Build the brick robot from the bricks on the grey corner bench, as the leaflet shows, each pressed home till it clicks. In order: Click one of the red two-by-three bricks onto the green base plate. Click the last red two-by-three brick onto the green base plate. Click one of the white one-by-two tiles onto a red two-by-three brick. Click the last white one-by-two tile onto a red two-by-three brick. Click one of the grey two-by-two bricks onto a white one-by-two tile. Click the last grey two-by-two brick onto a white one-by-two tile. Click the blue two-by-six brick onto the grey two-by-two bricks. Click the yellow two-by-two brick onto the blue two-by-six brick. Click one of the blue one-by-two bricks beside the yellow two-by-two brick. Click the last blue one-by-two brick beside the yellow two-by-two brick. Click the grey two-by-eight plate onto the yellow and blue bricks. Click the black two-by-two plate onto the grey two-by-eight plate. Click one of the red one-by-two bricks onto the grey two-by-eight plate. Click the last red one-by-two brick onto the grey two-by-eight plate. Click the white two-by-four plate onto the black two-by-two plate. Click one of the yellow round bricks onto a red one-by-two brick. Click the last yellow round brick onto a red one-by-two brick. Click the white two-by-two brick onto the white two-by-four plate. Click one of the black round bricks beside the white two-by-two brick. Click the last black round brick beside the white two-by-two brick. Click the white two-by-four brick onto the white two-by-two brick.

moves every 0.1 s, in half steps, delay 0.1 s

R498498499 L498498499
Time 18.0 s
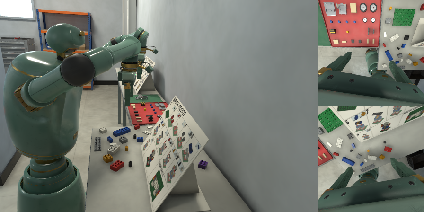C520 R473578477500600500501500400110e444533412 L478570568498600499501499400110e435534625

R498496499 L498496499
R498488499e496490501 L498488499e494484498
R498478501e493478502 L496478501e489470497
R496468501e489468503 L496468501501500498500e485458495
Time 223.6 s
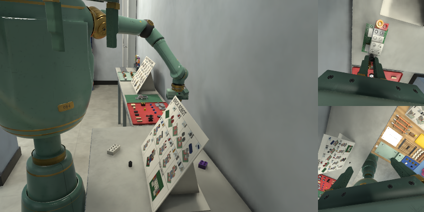C520 R468512359500600500445500417110e400464336 L529611534499600501401499485014e484506559

L499502498
hold
hold
hold
L503502497
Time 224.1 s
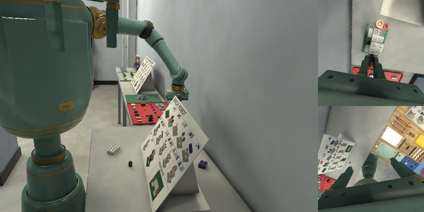C520 R468512359500600500445500417110e400464336 L529611533499600501401499485014e484507559

L504504495
L504504495
L502502494
L503502497
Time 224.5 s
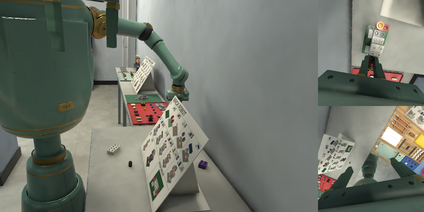C520 R468512359500600500445500417110e400464336 L530612532499600501401499485014e483510560

L502504499
L498504499
L492502498
hold
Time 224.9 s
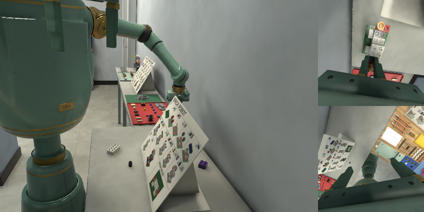C520 R468512359500600500445500417110e400464336 L530612532499600501401500485014e482511560

L494502500
hold
hold
hold
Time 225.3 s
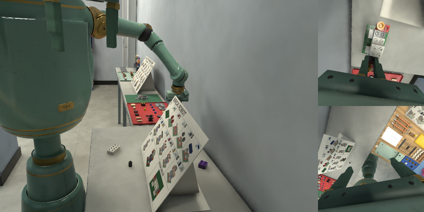C520 R468512359500600500445500417110e400464336 L530612532500600501401500485014e483511560

L498506499
L496508499
L498508499
L498508499
hold
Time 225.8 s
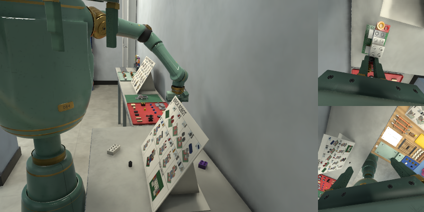C520 R468512359500600500445500417110e400464336 L530613531499600501401500485014e482512560

hold
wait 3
L498504501
L498500501500500500517
hold
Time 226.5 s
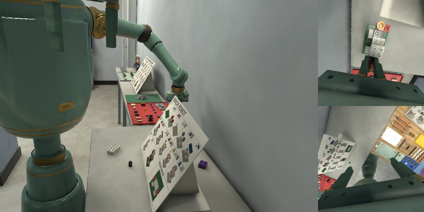C520 R468512359500600500445500417110e400464336 L530613531499600501401500485015e482512560

hold
L500498500
L500494500
L500476500
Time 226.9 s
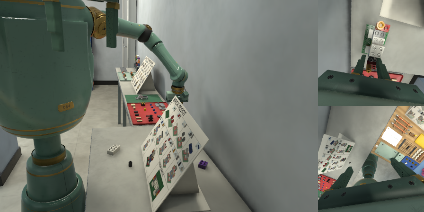C520 R468512359500600500445500417110e400464336 L529613532499600501401500485031e482512560

L494458498
L475454494500496500500
L448462493500492500500
L420480487500484500500
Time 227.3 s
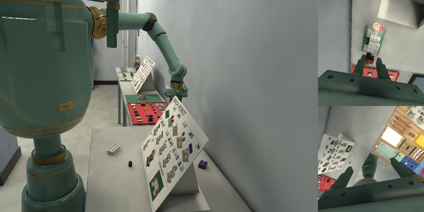C520 R468512359500600500445500417110e400464336 L524605531500600502402500482031e489492554

L399496476499480502500
L390508463499476502500
L393512451499474502500
L401516439499474502500
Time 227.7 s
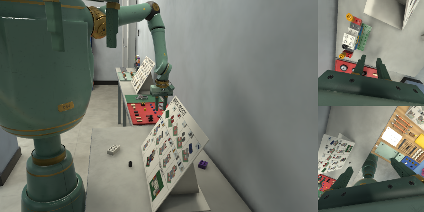C520 R468512359500600500445500417110e400464336 L503605524499600502406500467031e489486552

L410518431499472502500
L422520425500470500500
L432522419500470500500
L439524411498470499500
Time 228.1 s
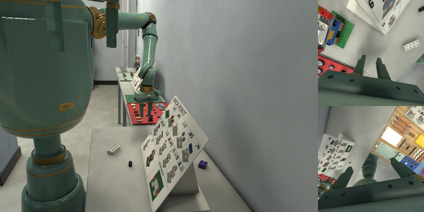C520 R468512359500600500445500417110e400464336 L488609510499600502413500450031e486497557

L445524404498470499500
L453522398500470500500
L463520393500470500500
L476524391500472500500
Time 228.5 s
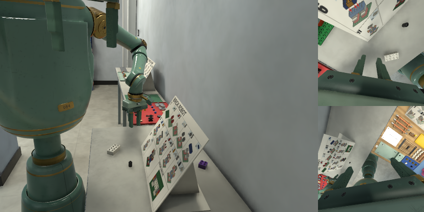C520 R468512359500600500445500417110e400464336 L477614487498600500428499430031e473538556

L487526390501474498500
L497526391500476500500
L506528395500476500500
L515530407500480500500
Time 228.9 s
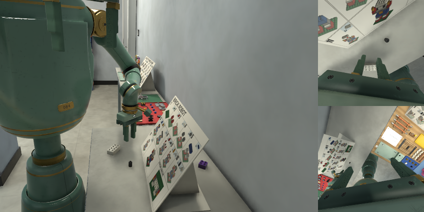C520 R468512359500600500445500417110e400464336 L476620464498600500442499418031e468561537

L520530420500484500500
L517530444500488500500
L512528468498492499500
L506518487
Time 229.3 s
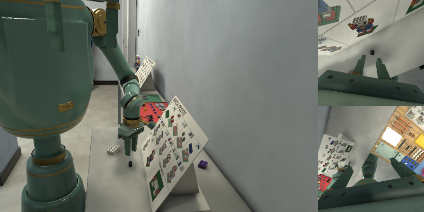C520 R468512359500600500445500417110e400464336 L479626452498600501450500414031e468568524

hold
hold
hold
hold
L499518502
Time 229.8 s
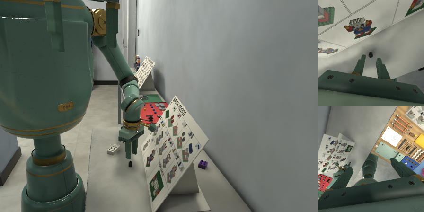C520 R468512359500600500445500417110e400464336 L480628451498600500450499413031e467569523

L499536502
L499546502
L499544502
L498532501
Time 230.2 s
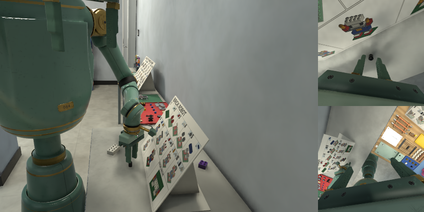C520 R468512359500600500445500417110e400464336 L480635451498600500450499413031e466570522

L498516499
L498506499
L500502500501500498500
hold
